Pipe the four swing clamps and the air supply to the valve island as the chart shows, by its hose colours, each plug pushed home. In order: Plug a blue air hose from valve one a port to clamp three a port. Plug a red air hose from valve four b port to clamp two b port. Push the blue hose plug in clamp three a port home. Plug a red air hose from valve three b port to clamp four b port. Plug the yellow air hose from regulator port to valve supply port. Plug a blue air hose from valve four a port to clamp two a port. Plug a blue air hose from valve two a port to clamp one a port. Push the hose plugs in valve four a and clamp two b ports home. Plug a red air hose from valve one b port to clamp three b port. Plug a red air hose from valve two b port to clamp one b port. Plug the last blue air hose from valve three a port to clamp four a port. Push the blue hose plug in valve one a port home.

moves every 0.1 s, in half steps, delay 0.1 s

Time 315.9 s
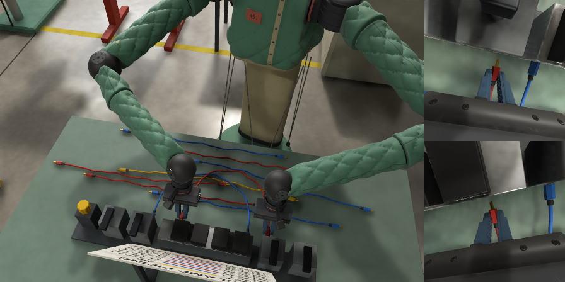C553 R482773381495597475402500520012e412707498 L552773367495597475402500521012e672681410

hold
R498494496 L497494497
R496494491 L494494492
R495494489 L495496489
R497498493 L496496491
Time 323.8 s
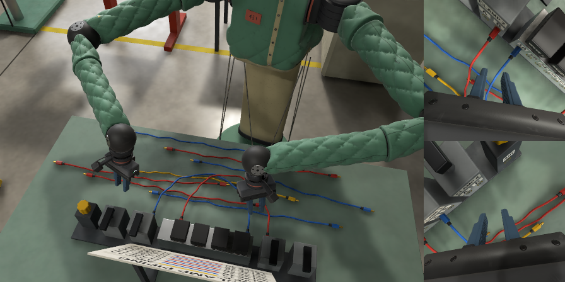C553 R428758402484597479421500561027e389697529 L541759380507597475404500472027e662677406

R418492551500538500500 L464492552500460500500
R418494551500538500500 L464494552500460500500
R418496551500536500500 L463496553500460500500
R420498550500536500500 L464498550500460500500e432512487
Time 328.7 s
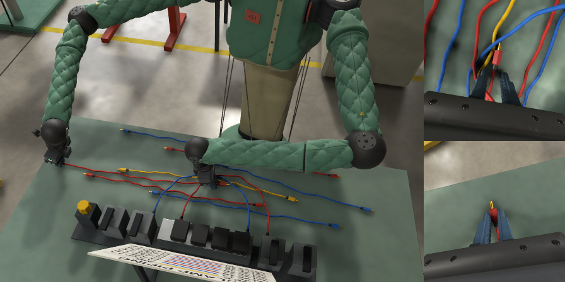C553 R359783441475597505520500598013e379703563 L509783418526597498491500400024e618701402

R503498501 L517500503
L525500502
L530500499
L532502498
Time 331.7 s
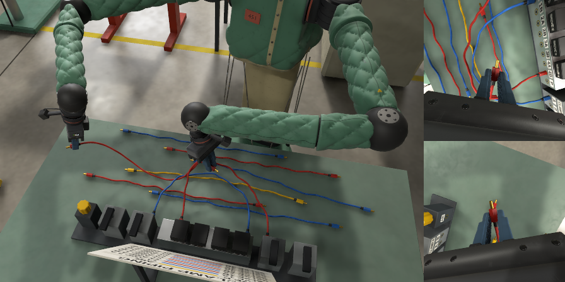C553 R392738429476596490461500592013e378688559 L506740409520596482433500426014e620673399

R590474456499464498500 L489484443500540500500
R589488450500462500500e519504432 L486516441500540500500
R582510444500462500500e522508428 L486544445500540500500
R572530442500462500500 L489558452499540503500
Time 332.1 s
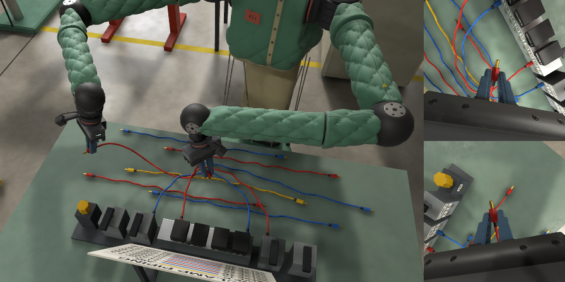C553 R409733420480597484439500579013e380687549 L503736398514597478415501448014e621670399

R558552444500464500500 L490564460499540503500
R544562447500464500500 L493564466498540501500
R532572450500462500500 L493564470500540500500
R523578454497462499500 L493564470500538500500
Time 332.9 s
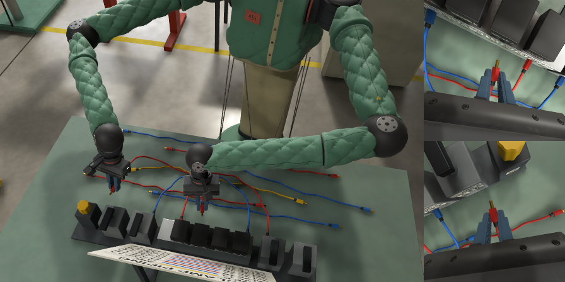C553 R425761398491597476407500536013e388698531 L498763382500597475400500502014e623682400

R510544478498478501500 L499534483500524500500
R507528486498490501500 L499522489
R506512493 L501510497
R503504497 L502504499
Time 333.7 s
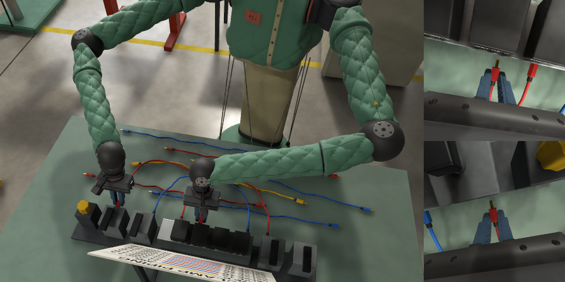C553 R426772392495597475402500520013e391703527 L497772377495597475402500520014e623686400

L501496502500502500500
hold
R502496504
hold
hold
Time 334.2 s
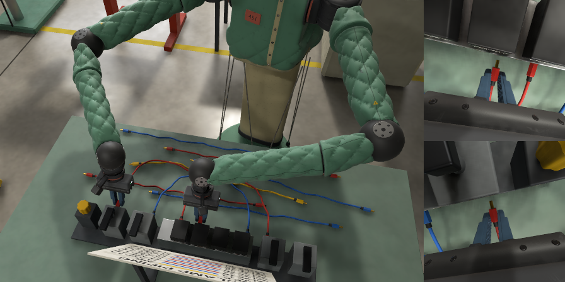C553 R426772392495597475402500520013e391703527 L497772377495597475402500521014e623686400

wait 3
R502496495 L502496495
R500498491 L500496491
R499498489 L499496489
R500496491 L500498491
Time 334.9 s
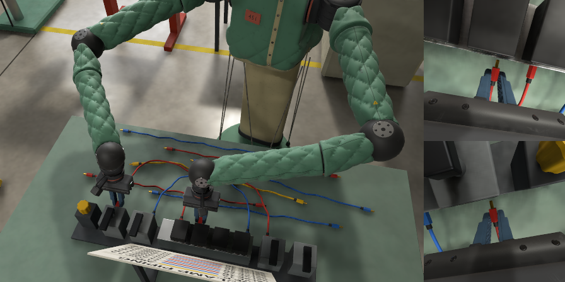C553 R426772391495597475402500520013e392703526 L497772376495597475402500520014e622686400

R503494492 L501498493
R504496494 L501498493
hold
R501498497 L502498495
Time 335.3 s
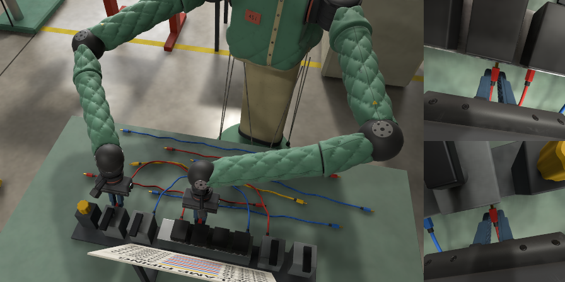C553 R426772390495597475402500520013e393704525 L497772375495597475402500521014e622686400

hold
hold
R499496494 L500498491
R498496486 L499498483
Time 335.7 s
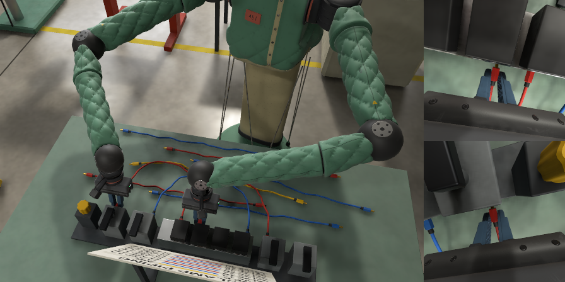C553 R426772389495597475402500520013e393704524 L496772374495597475402500521014e622686400

R498496481 L500498480
R498496481 L500498480
hold
hold
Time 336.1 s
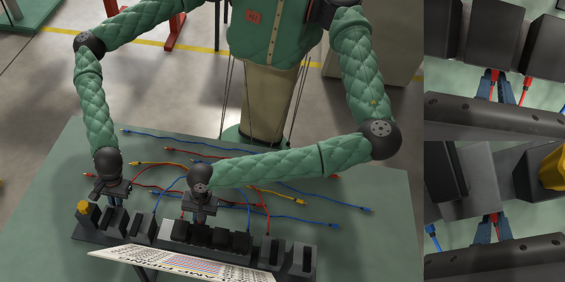C553 R425772387495597476402500520013e394704522 L496772372495597476402500521014e621686400

R502496499 L503500497
R503496505 L503500503
R503496507 L504498505
hold
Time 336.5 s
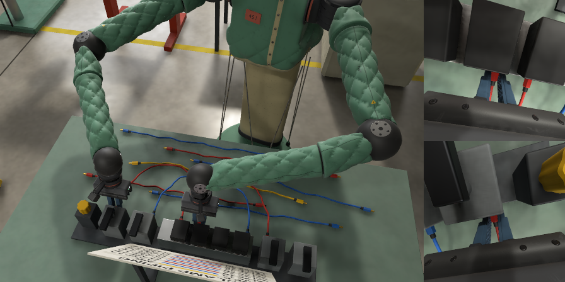C553 R425772387495597475402500520013e394704522 L496772372495597475402500521014e621686400

hold
R504496505500500500514 L505498502500500500514
R503496503502500499508 L504498500500500500508
hold
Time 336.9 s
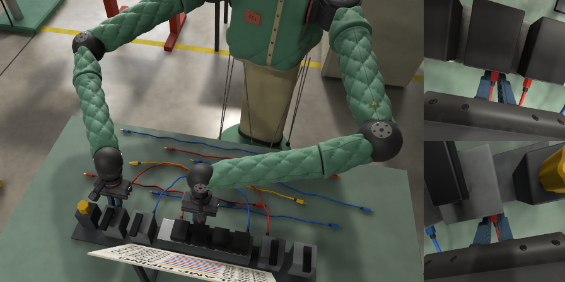C553 R425772387495596474402500520013e393704523 L496772372495597475402500521014e622686400

hold
R503492505 L503492505
R503488507 L504484509
R502474510 L508464516500498500500
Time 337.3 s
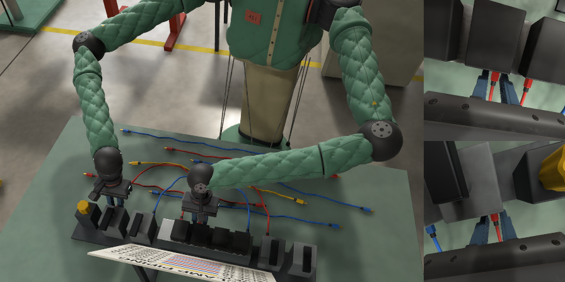C553 R425772388495597475402500520021e393703523 L496772372495597475402500521022e622685400

R505462515498504501500 L517448523500494500500
R507454525498516501500 L541446527500484500500
R511454534500528500506 L568454532500472500506e542480500
R514460544500534500500 L583470532500464500500
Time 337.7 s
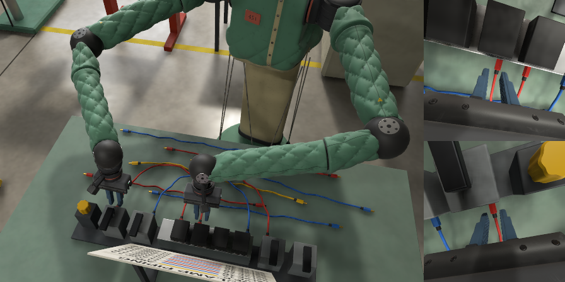C553 R426766391494596474403500525021e391701526 L500763376496597475401500515022e626682400

R515468551501538502500 L589478530500462500500
R514476555502538499500 L590484529500462500500
R514482555502538499500 L589488530500462500500
R512486560500538500500 L593492530502460499500
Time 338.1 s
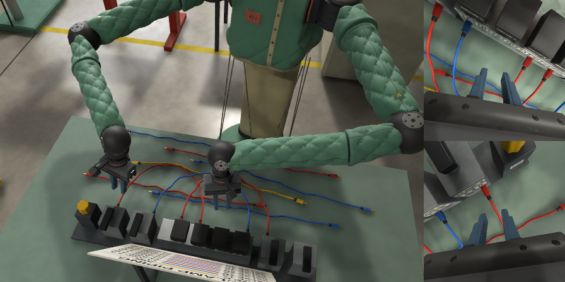C553 R428759402487597478414500552027e388699533 L519758383503596474401500486028e644678401

R516490559500538500500 L591494531502460499500
R515492561500538500500 L593494530500460500500
R517494560502538499500 L592496528500462500500
R515498561502538499500 L591498526502462499500e561502518
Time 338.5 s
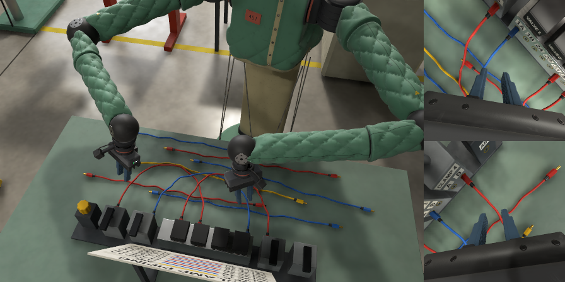C553 R431758412482596481429501571027e386699537 L535757388509597476407499462028e655679404

R515500561502538499500 L594502527502460499500
R514502559501538502500 L592504528499460498500
R514506559501538502500 L590508529499462498500
R514510559500538500500 L590510529502462499500
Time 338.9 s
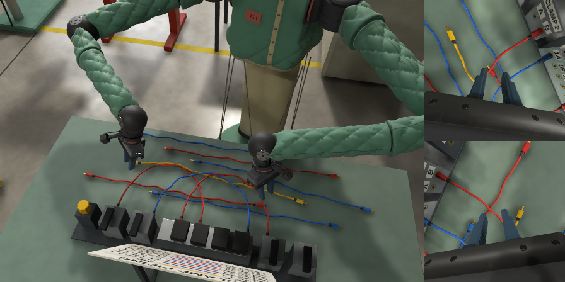C553 R434758426477596488453500588027e384701543 L556758394516597480423499436028e673680410

R512514559500538500500 L592512528502462499500
R511520552500538500500 L584516525500462500500
R511528548502538499500 L577522524500462500500
R509528533502538499500 L561528518500462500500e533512520
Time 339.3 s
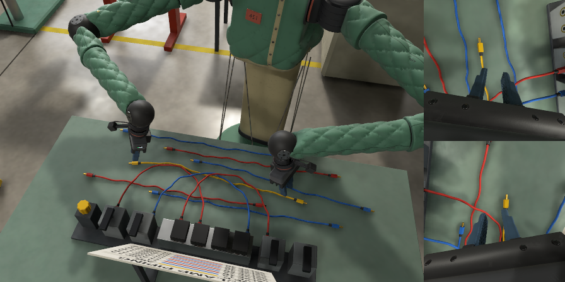C553 R436762437474596494479501598027e383704548 L574762399521597485443499418028e688682418

R505524520500534500500 L539526513499466498500
R502518508500522500500 L519520507501478497500
R500508504500510500500 L506510504502490499500
hold
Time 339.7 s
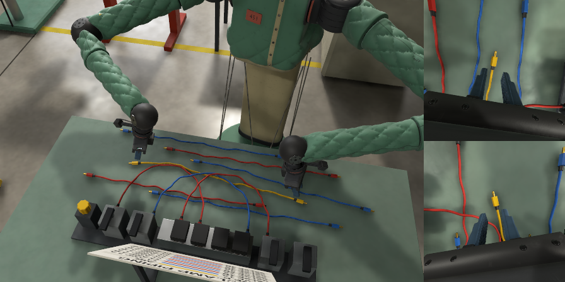C553 R437767440474597500499500600027e384707548 L582767401524597490461500408028e691683419

R500498504
hold
hold
L499498503
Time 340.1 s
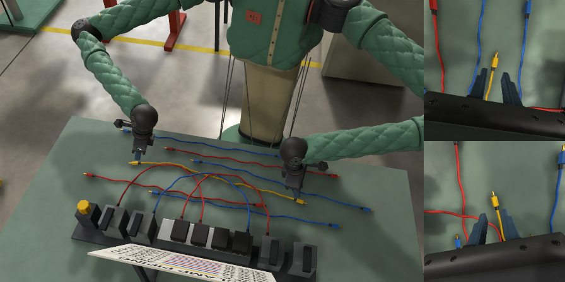C553 R437767440474597500500500600027e384707548 L582767401524597490461500408028e691683420

hold
L497498503
R498498501 L495498504
hold
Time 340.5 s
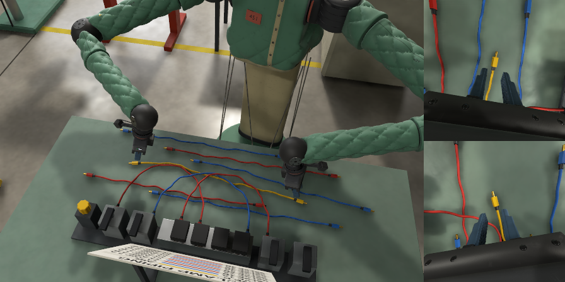C553 R437767440474597500500500600027e384707548 L581767402524597490461500408028e690684419

R499498503
hold
hold
R497506503500500500503e503500492 L503506501498498501503
R495516504500498500500 L504516500
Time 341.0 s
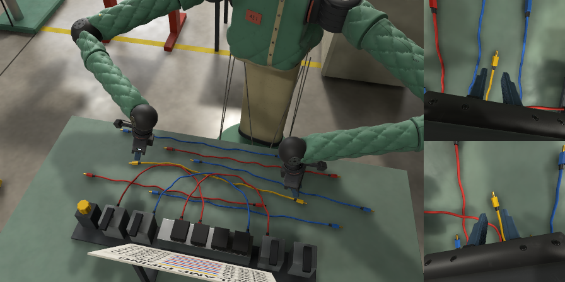C553 R437768440474597500500500600027e384707548 L581768402524597490462500408031e690684419

R489530505 L508530498500498500495
R487542506500496500496 L512540497
R485548505 L514548496500498500500
R486546504500496500500 L514548498
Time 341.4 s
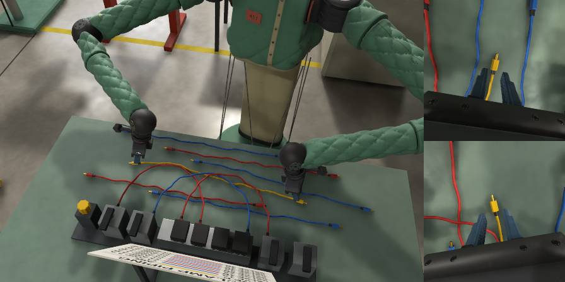C553 R435775441474597500498500600029e384708549 L583775401524597491463500407026e691686420

R488540503 L511540499
R492530502 L508528498
R494516501 L504516500
R498506501 L503508501
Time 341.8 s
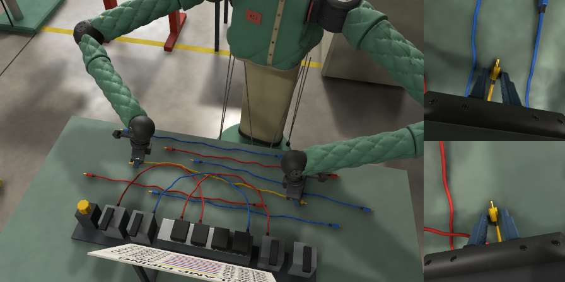C553 R433783441474597499496500600026e385711550 L585783400524597491463500407025e691690421

R499500503
hold
R499500503500500500473 L501502502500500500474
hold
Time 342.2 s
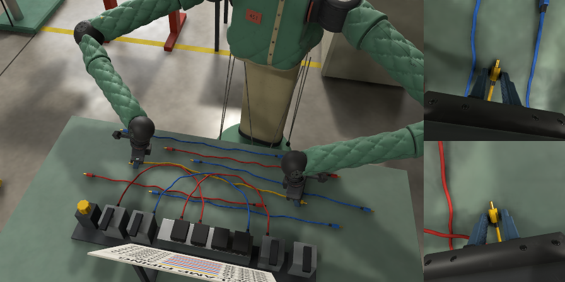C553 R432783441474597499496500600026e385712551 L585783400524597490463500407026e691690421

hold
hold
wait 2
R503494501 L499492503
R505482502 L495476504
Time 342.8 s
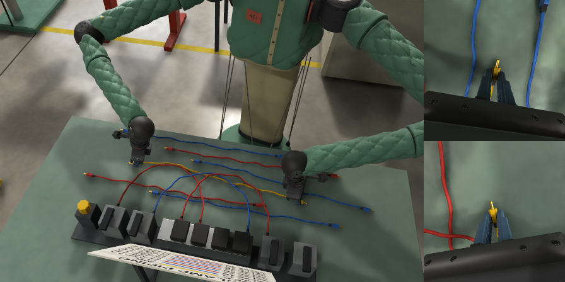C553 R432783441474597499496500600012e385712551 L585783400524597491463500407012e691690421

R512458501 L485442507e486478489
R515436504500498500500 L478412510e483466486
R520426504500492500500 L471396513499508498500e479464483
R520424504500484500500 L463394515500518500500e474464481
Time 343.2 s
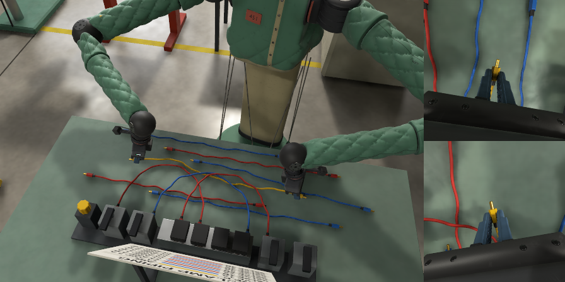C553 R435774441474597499495500600012e384709550 L582771401524597490463500407012e691686420

R517420499500476500500 L448398511500526500500
R508422494500472500500 L435410508500528500500
R500418487500472500500 L417422506500530500500
R492422484500472500500 L405436504502530499500
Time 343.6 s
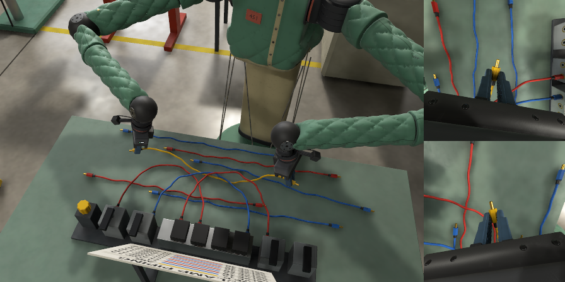C553 R437759440474596494478500598012e383703550 L571751403521597486447499415012e685678416

R484424479500470500500 L395450502500532500500
R474428472499470498500 L391458502500532500500e394480457
R465436468499472498500 L393464503500530500500
R460442466500472500500 L393464501500530500500
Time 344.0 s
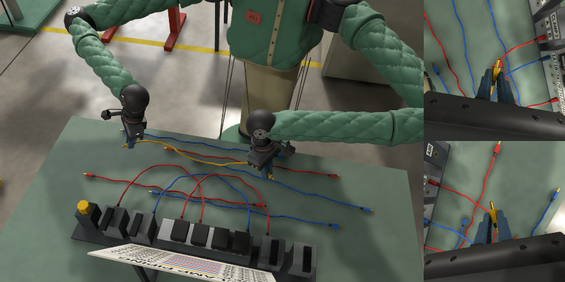C553 R433744435477597489459500591012e381696549 L549742403519597482429500430012e667674408

R456448461500472500500e500472487 L393466501499530503500
R454454457500470500500 L391466502499532503500
R451468452500472500500 L394466500499530503500
R452486449498472501500 L394468500500530500500
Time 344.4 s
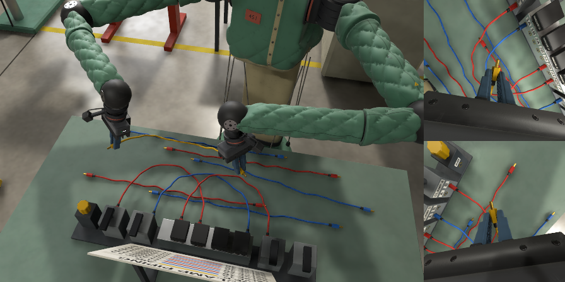C553 R424735426480597485441500581012e380690549 L527735403514597478416500446012e647670402

R454504444498472501500 L392474495500532500500
R460524446498470501500 L393486492500532500500
R468542449500470500500 L394504485499530503500
R477552455499470503500 L399524481499530503500
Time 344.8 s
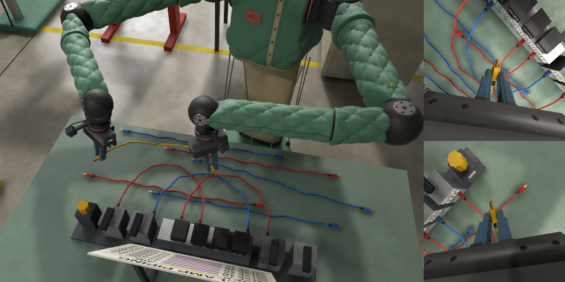C553 R413739414484597481424500565012e382690545 L501732401509597476405501468012e622668399

R485560458499472503500 L410546473501532502500
R489564463498472501500 L423564467501532502500
R492566464500470500500 L440582461499530503500
R492566468500470500500 L454590462499530503500e450548506
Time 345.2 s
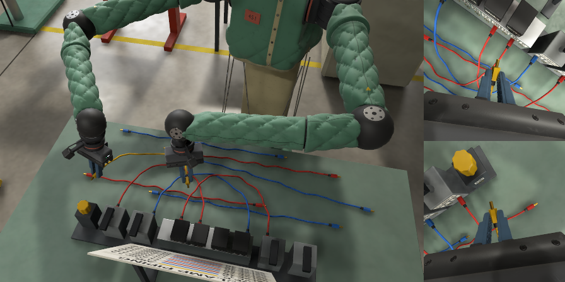C553 R410753405488597478412500548012e384695541 L484745395503597475401501490012e608675400

R493566470498472501500 L464594460498532501500
R494562472498472501500 L471590461498530501500
R495556476500472500500 L476584467501530502500
R496546478500474500500 L479572470501528502500
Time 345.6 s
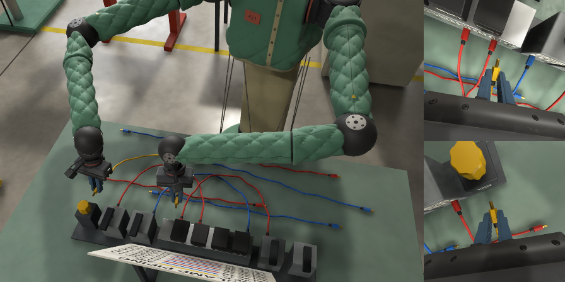C553 R408765400492597476405500531012e386700538 L477761388498597475400501509012e603681401

R497534484498484501500 L487552477499518503500
R499524489 L491536486498508501500
R500510496500498500500 L497520493
R501502497 L498508496
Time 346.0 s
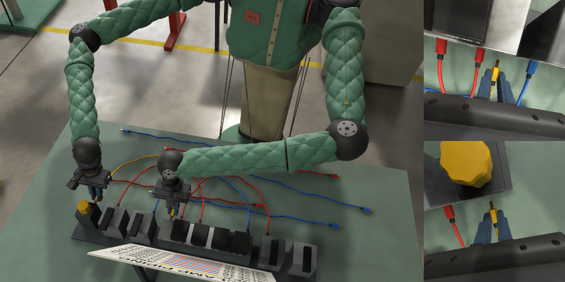C553 R407772396495597475402500521012e388703535 L473772383495597475402500520012e600688402

R502498499
hold
hold
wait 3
R505494502 L507494501
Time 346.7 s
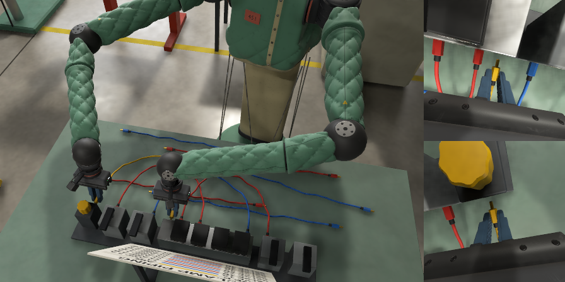C553 R407773396495597475402500521012e388703535 L473773383495597475402500520012e599688402

hold
hold
hold
R500496496 L500498496
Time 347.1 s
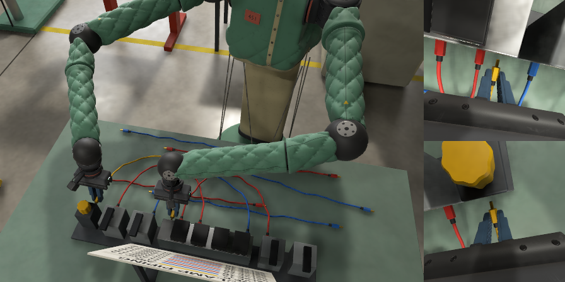C553 R407772396495597475402500521012e388703535 L474772383495597475402500520012e600688402

R499496489 L499498489
R501496488 L499496489
R502496490 L500496491
R503496492 L501496493
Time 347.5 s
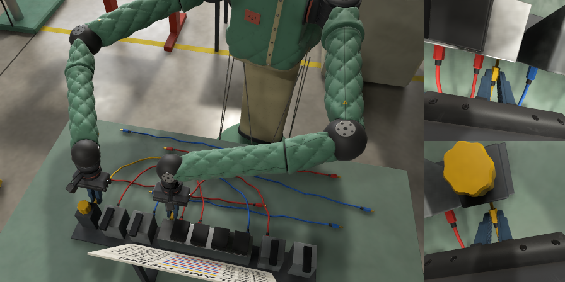C553 R407773394495597475402500521012e389703533 L473773381495597475402500520012e599688402

R502494495 L501496493
hold
R502496499
hold
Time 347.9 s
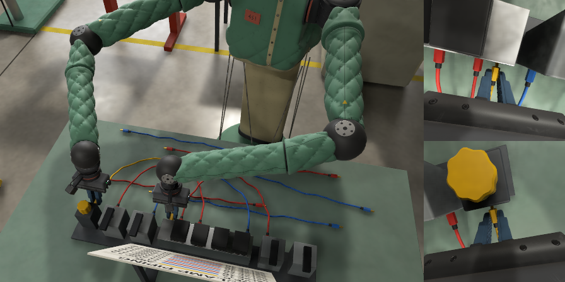C553 R407772393495597475402500521012e389703532 L473772380495597475402500520012e599688402

hold
R500496491 L501498493
R500496485 L500498485
R498496481 L500498480
R498496481 L500498480
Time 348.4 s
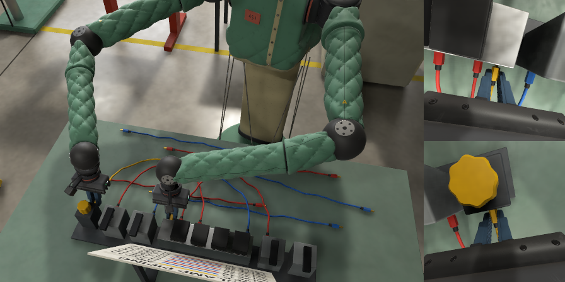C553 R406772392495597476402500521012e390704530 L473772379495597475402500520012e599688402

R499496483 L499498483
R499496489 L499498489
R502496499 L502498499
R503496505 L503498507
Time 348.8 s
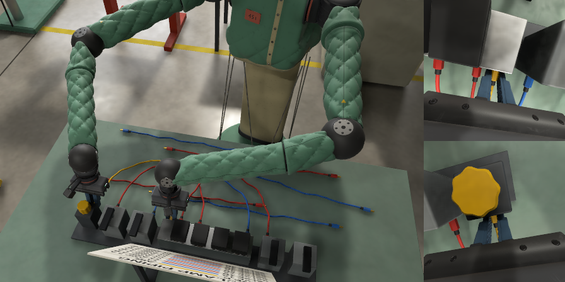C553 R406772391495597476402500521012e391704528 L472772377496597476402501520012e598688402

R503496507
hold
hold
R503496503500500500514 L504498505502500499515
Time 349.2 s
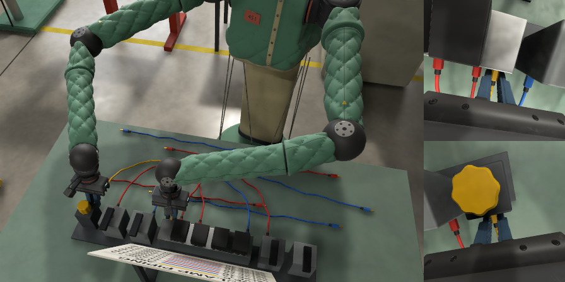C553 R406773391495597475402500521012e390703530 L472772377495597475402500520012e599688402

R503496503500500500509 L503498503502500499509
hold
L503494503
R503492503 L504490505
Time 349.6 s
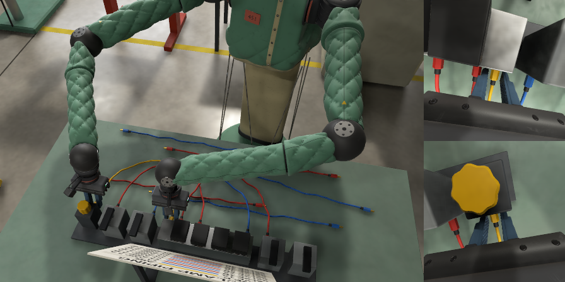C553 R406773391495597475402500521021e390704530 L473773377495597475402500520021e599688402

R504488505 L506482508
R504478509 L516462515
R506466513500504500500 L533444518500496500500
R512456516500516500500 L565446516500484500500
